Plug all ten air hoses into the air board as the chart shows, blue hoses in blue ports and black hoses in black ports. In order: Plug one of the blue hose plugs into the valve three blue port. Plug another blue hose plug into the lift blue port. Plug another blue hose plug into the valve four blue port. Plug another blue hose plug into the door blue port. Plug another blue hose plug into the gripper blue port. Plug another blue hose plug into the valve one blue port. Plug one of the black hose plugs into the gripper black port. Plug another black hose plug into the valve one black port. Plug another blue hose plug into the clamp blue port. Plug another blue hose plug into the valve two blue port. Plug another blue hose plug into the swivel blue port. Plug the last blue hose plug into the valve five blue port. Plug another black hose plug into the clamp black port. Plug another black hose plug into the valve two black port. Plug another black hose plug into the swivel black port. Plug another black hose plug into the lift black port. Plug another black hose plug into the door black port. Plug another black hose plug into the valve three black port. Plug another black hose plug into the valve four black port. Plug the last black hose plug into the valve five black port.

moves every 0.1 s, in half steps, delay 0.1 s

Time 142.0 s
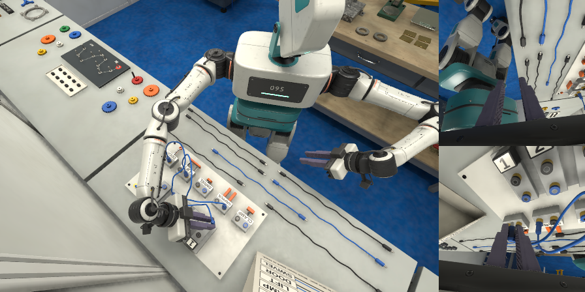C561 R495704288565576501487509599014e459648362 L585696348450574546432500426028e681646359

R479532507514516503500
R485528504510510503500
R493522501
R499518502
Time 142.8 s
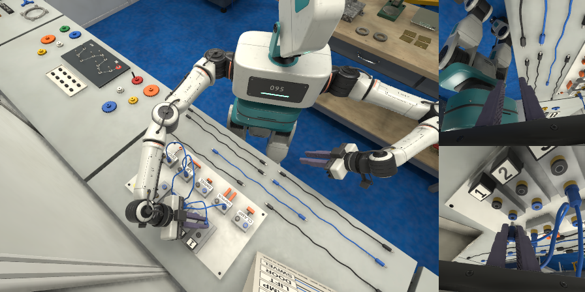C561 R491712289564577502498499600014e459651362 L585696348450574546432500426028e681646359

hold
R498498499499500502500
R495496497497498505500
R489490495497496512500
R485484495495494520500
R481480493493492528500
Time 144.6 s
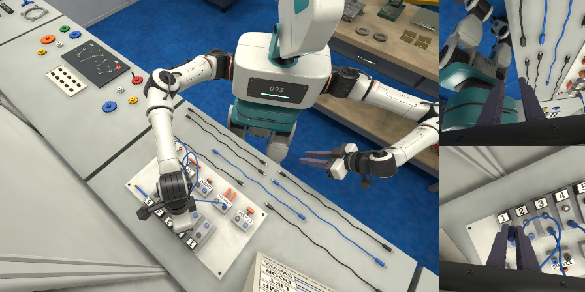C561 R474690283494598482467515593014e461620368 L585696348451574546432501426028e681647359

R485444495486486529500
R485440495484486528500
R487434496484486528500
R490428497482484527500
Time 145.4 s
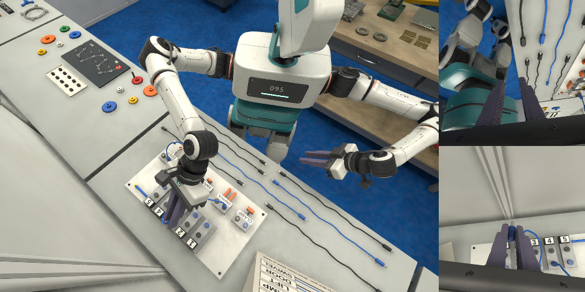C561 R469661281463580454439517578014e461604380 L585696348451574546432501426028e681647359

R512414499488482512500
R514414503489482508500
R517414506494484504500
R522414506497486496500
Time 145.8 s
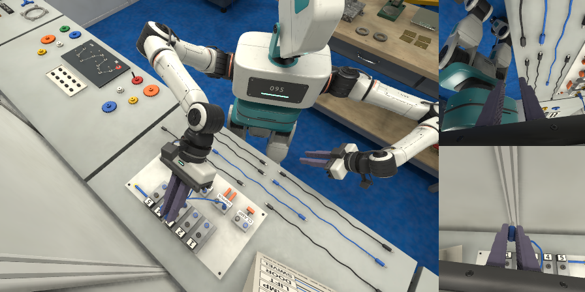C561 R471642281463572441427517566014e460599387 L585696348450574546432501426028e681647359

R529416505500488491500
R533424505503492484500
R532434507507494477500
R529450505510496474500
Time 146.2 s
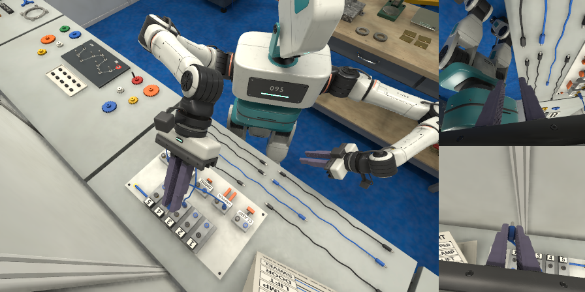C561 R477623283474574438423523560014e463596389 L585696348451574546432500426028e681647359

R523466502510500474500
R518478500509502478500
R511488501505502485500
R504496500503500493500
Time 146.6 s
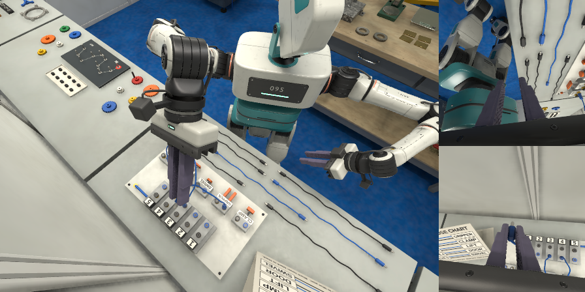C561 R483614284490582444428533561014e469596383 L585696348451574546432500426028e681646359

R502498501501500498500
R500500500
hold
hold
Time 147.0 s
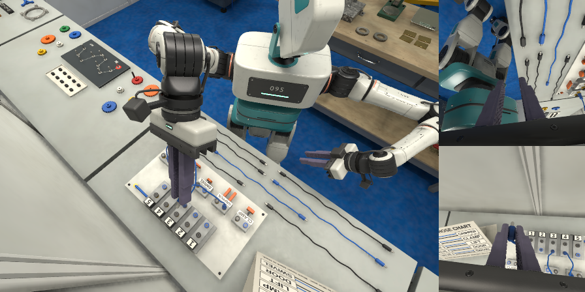C561 R483614284492583445429534561014e470596383 L585696348451574546432500426028e681646359

hold
hold
hold
R507498508499500497500
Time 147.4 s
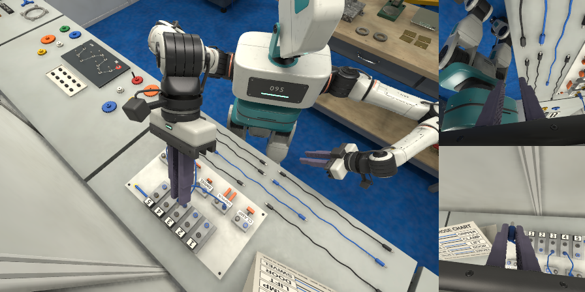C561 R483614284492583445429534562014e469596383 L585696348451574546432500426028e681647359

R518498518497502492500
R538494532496504485500
R554492544496506476500e472488540
R566492552496506471500
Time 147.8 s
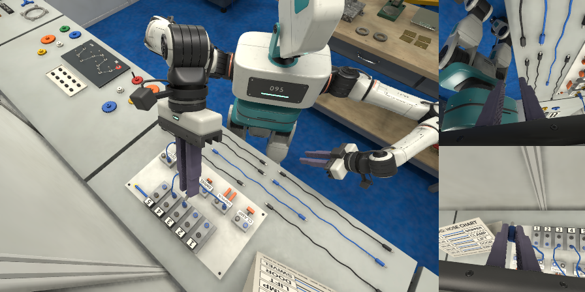C561 R489613289498582443434542562014e466595387 L585696348450574546432501426028e681647359

R574492554497508470500
R578494551502508468500
R580496546507508468500
R577500538510508469500
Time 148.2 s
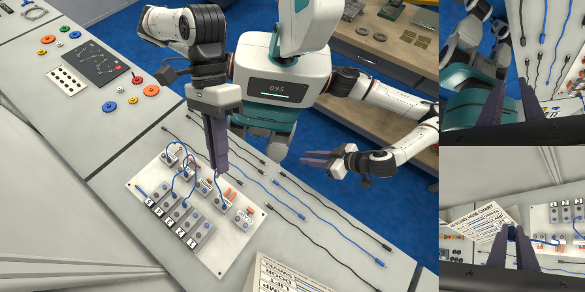C561 R505611300513580442450556566014e461593395 L585696348450574546432500426028e681646359

R570502530514508471500
R563506522518508471500
R554510513520510472500
R543510503522510473500
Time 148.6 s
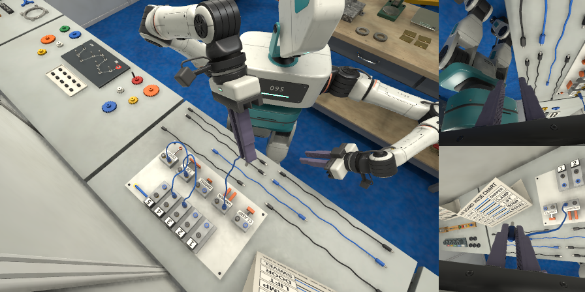C561 R522613306528582451470556577014e463593393 L585696348451574546432500426028e681646359

R535512497524510474500
R529514492523510476500
R521514488523510476500
R514514485521512475500
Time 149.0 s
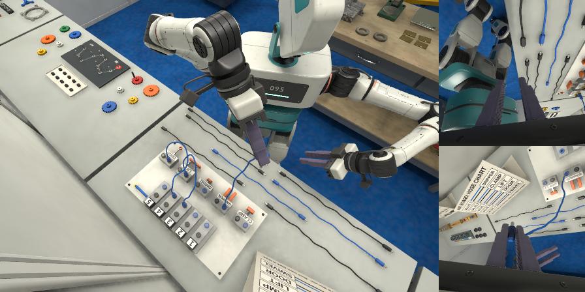C561 R528615305539584462484547587014e466594388 L585696348451574546432500426028e681646359

R507514481520514476500
R504516478522514477500
R502518477523514476500
R495520473522516477500
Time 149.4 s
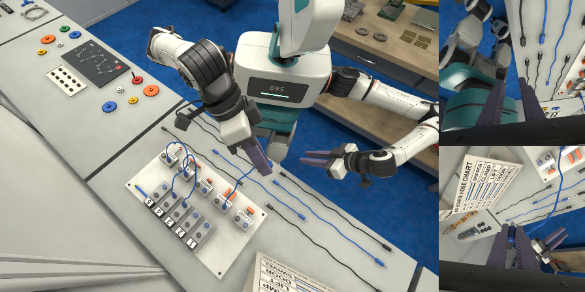C561 R530618301551581471501533595014e467599381 L585696348451574546432500426028e681646359

R487522472520518476500
R481524471519518478500
R475526470521518479500
R470532470522520482500
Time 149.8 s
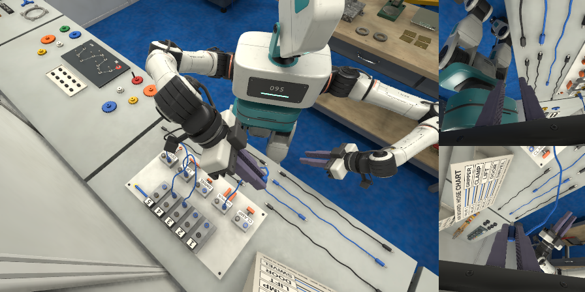C561 R526624294563575477520512597014e466606375 L585696348451574546432500426028e681646359

R465538467521520484500
R455542469520518487500
R450548471518514491500
R447556476515510496500
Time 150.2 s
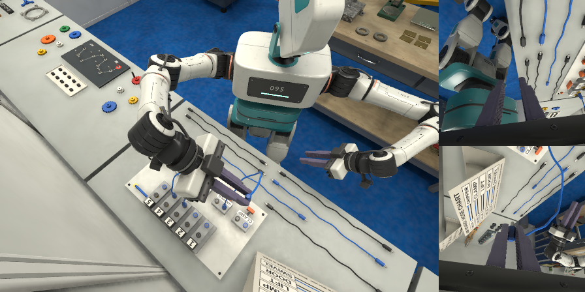C561 R518632288567571480533496594014e464612371 L585696348450574546432500426028e681646359

R448566484513506500500
R449570491509502504500
R453572497504498506500
R459572498502494505500
